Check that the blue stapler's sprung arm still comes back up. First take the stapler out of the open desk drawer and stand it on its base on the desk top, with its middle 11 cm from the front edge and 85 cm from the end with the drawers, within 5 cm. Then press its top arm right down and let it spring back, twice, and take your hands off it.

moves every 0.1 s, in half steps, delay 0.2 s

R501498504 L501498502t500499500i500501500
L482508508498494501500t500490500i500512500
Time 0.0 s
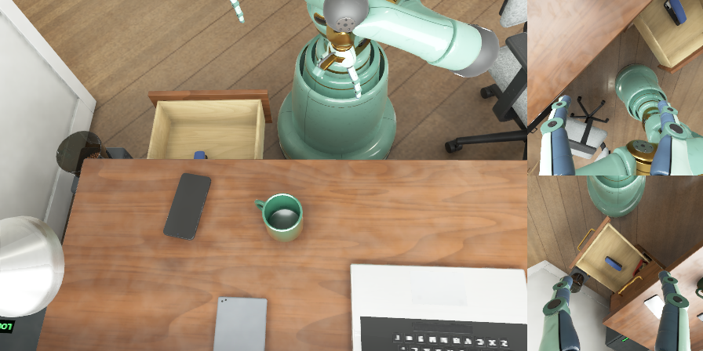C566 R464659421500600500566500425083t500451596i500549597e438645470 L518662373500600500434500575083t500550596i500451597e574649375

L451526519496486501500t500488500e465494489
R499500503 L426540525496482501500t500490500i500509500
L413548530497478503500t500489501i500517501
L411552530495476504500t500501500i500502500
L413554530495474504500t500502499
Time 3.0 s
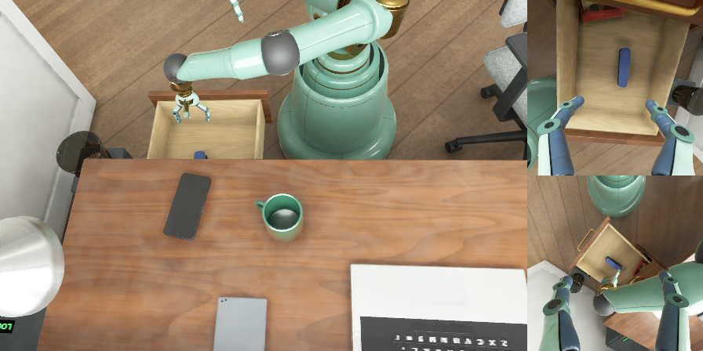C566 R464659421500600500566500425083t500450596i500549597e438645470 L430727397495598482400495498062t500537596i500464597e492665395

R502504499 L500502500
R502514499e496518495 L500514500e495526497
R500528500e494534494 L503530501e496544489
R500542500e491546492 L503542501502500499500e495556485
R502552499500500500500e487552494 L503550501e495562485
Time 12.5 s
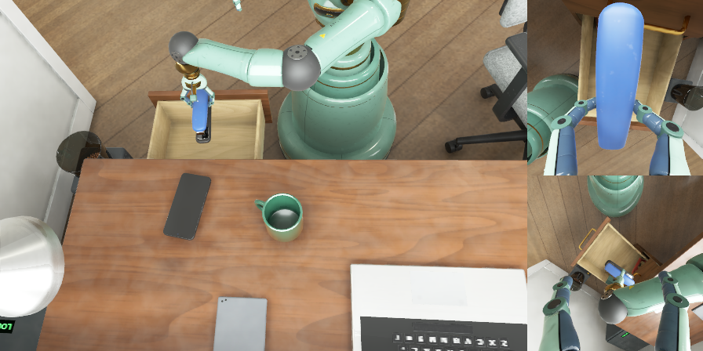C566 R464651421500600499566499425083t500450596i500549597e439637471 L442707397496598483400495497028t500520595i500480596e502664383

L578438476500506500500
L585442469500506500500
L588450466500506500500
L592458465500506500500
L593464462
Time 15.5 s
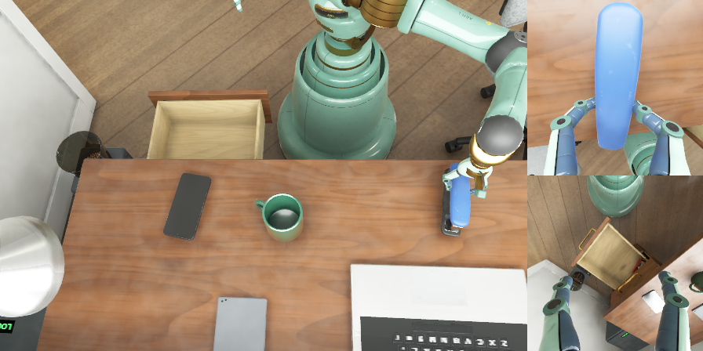C566 R464651421500600499566499425083t500450596i500549597e439638471 L577701330491598484403495522028t500519595i500480596e605676393

hold
Lt500468479i500545455
hold
L495496504
hold
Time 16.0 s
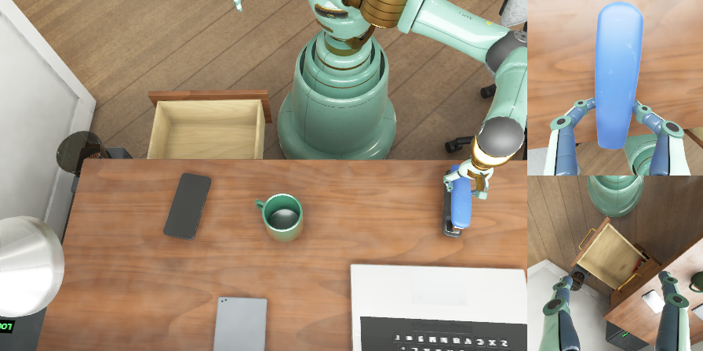C566 R464651421500600499566499425083t500450596i500549597e439638471 L577701330491598484403495522028t500519595i500480596e605676393

L497498503
hold
hold
hold
L501498504
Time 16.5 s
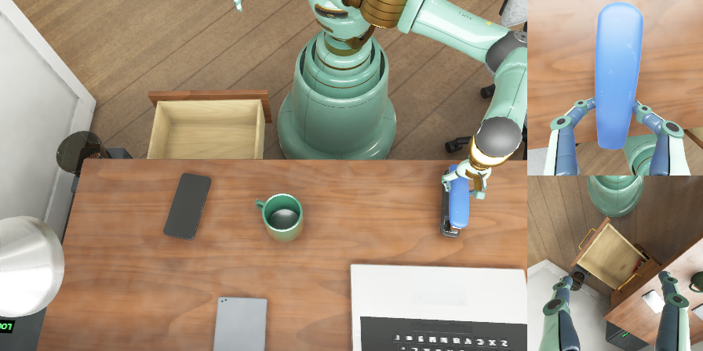C566 R464651421500600499566499425083t500450596i500549597e439638471 L576701330491598484403495522028t500519595i500480596e605676393

L501504504
L499508503
L499508503
L501506504
L501506504
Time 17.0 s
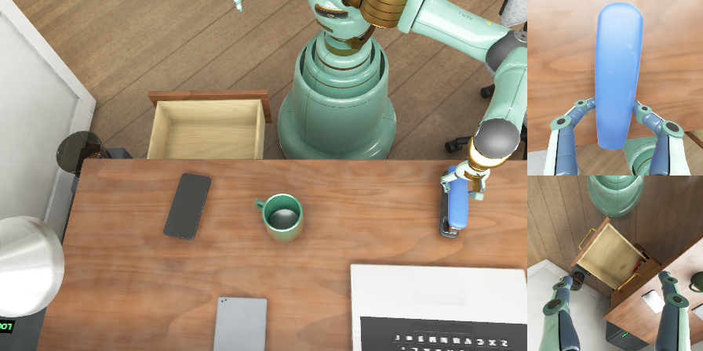C566 R464651421500600499566499425083t500450596i500549597e439638471 L576703330491598484403495522028t500519595i500480596e605676393

L499508503
L499508503
L501496502
hold
Lt500467479i500544457
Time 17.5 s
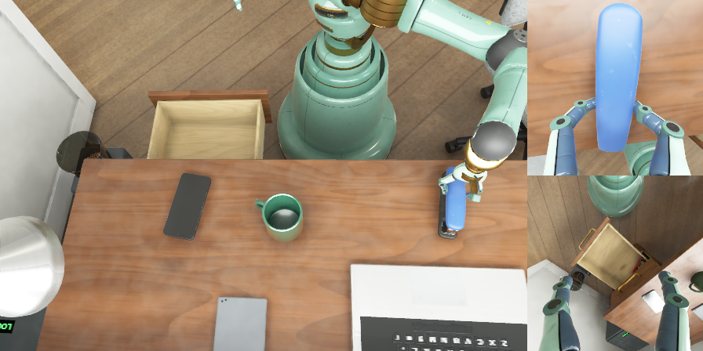C566 R464651421500600499566499425083t500450596i500549597e439638471 L576705330491598484403495522028t500520595i500480595e606676393

hold
hold
hold
Lt500473487i500540471
Lt500490497i500519494
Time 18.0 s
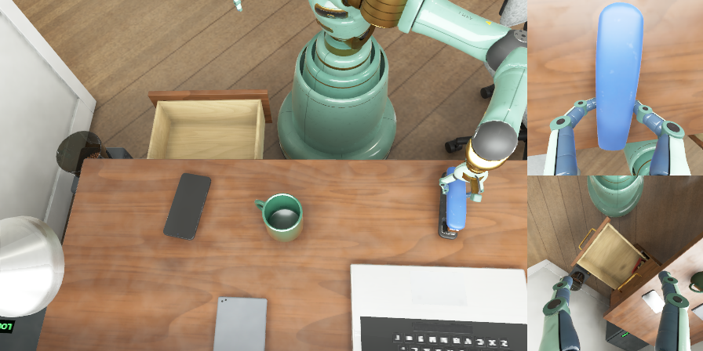C566 R464651421500600499566499425083t500450596i500549597e439638471 L576705330491598484403495522028t500520595i500480596e606676393

Lt500501500i500499500
Lt500503500i500497500
Lt500504500i500495500
Lt500509500i500490500
Lt500509501i500491501
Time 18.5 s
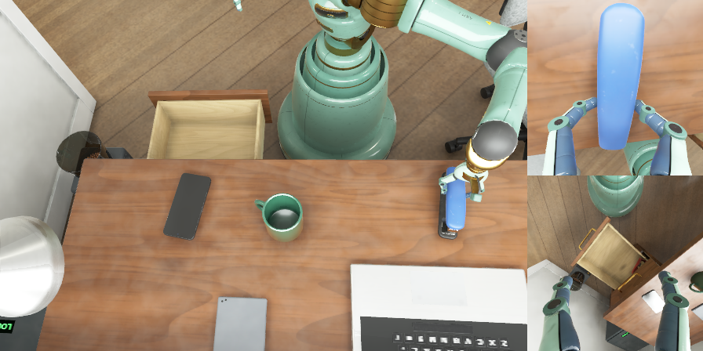C566 R464651421500600499566499425083t500450596i500549597e439638471 L576705330491598484403495522037t500525595i500477596e606676393

Lt500505501i500494501
hold
hold
L501496502
L501480502
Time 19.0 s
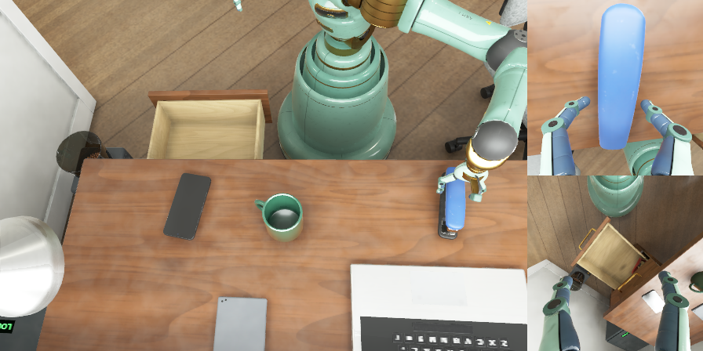C566 R464651421500600499566499425083t500450596i500549597e439638471 L576705330491598484403495522051t500531596i500470597e606676393

L499464504
L499456504
L499458503
L501474502
hold
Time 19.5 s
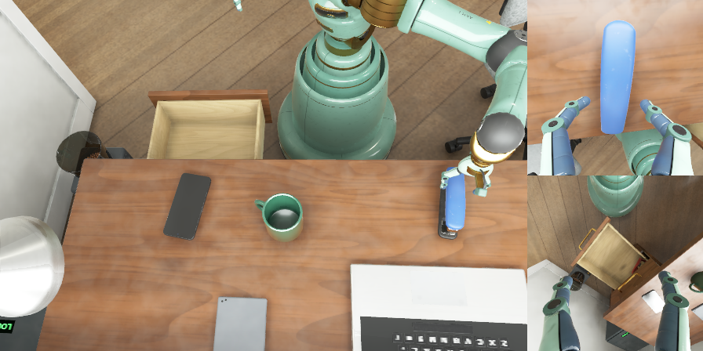C566 R464651421500600499566499425083t500450596i500549597e439638471 L576696330491598484403495522051t500531596i500470597e605675392

L501496502
hold
Lt500494500i500506500
L497498492t500488500i500512500
L494498483
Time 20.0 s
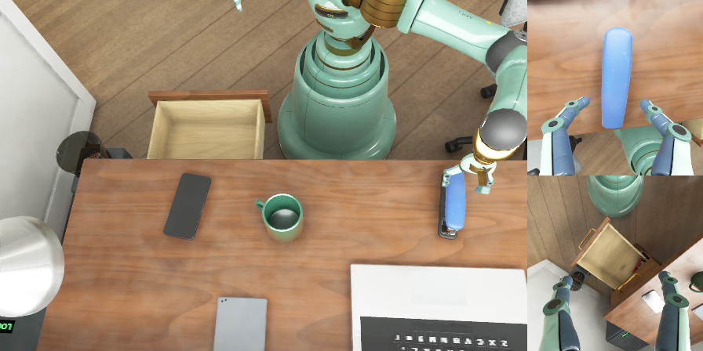C566 R464651421500600499566499425083t500450596i500549597e439638471 L576695330491598484403495522046t500528596i500472597e604675391

L492498475t500488500i500512500
L493496473t500488500i500512500
L493496473t500495499i500508498
L493496473t500483492i500525487
L494498475t500495498i500507497
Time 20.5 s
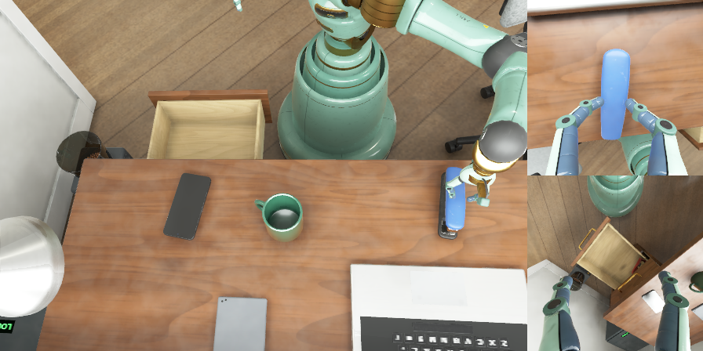C566 R464651421500600499566499425083t500450596i500549597e439638471 L575695323491598484403495522015t500513596i500487597e600673386

L492500475t500483492i500522488
L493504479t500503503i500494505
L495506485t500494497i500509496
L497504492t500504502i500494503
Lt500503502i500495503
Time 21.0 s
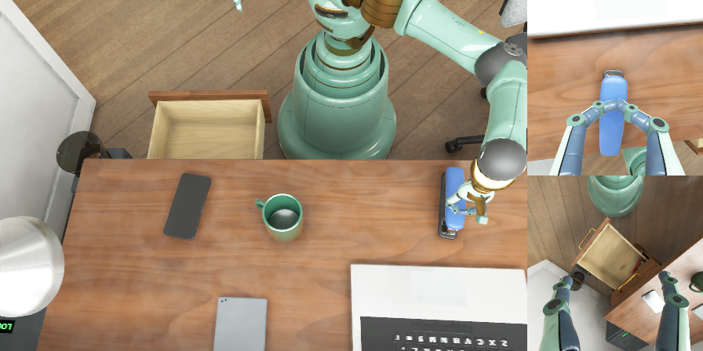C566 R464651421500600499566499425083t500450596i500549597e439638471 L573696317491598484403495522000t500506594i500497594e596671381

hold
Li500496502
L501500504
L501514502
L500528500
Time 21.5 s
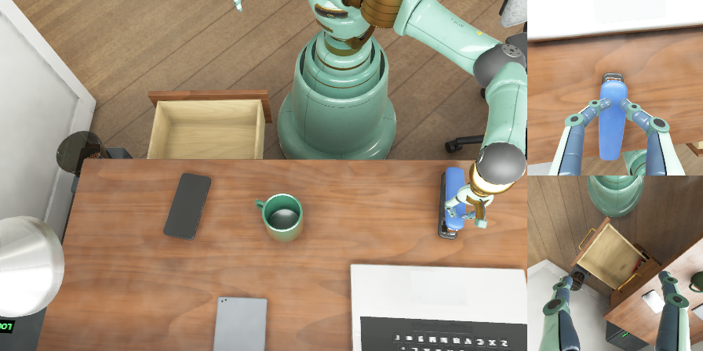C566 R464651421500600499566499425083t500450596i500549597e439638471 L573697316491598484403495522006t500509596i500492597e595671381

L498534501
L497532499
L498520501
L499504503
L501488504t500499500
